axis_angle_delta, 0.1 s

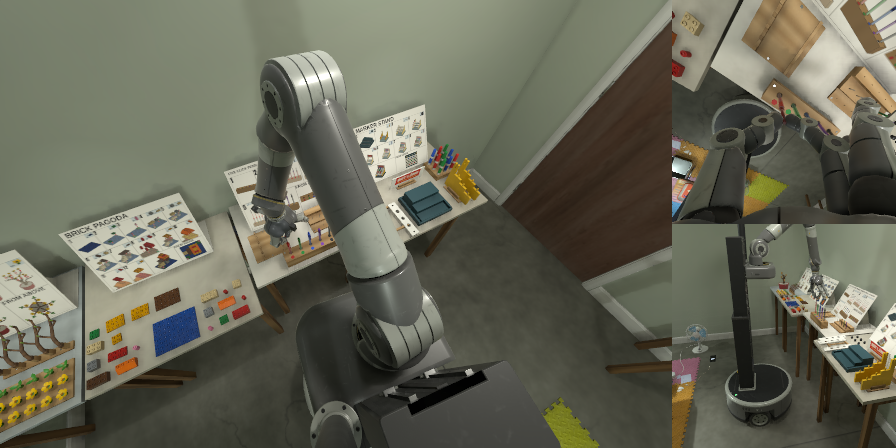R 519 151 985, 10 -2 -99, 66 -74 8, 0, tips 0 -13 176, 30 102 174, 0 11 178, -30 100 175. Base. Head -20 58. Camera 5 133 1837, 50 -18 -85, -34 -94 0

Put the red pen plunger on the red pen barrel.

position: 0.0 0.0 -0.3; thumb: 0.0 0.5 -0.2; index: 0.0 0.6 -0.5; middle: 0.0 -0.9 -0.4; ring: 0.0 0.0 0.0
